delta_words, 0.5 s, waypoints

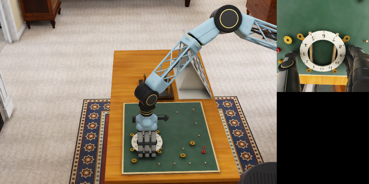R 28 1168 1143, 0 100 0, 1 0 -100, 152, tips 0 -93 176, 30 91 178, 0 91 178, -30 91 178. Camera 1205, -1 61 79, 100 1 0

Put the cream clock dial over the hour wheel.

R right 1 down 3 tipaway 0t500502500i500499500m500499500r500498500
